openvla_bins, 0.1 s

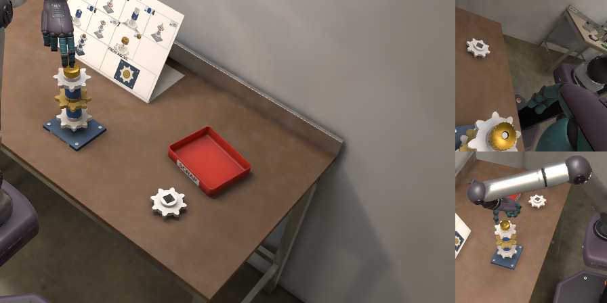R -422 -261 1567, -15 67 73, 28 73 -62, 74, tips 15 3 125, 24 93 126, 6 92 125, -10 40 66, -21 39 59. Camera 1320, 15 -67 -73

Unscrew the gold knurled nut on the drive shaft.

129 128 129 127 132 133 200 128 126 128 128 128 128 128 129 128 128 128 129 128 128 129
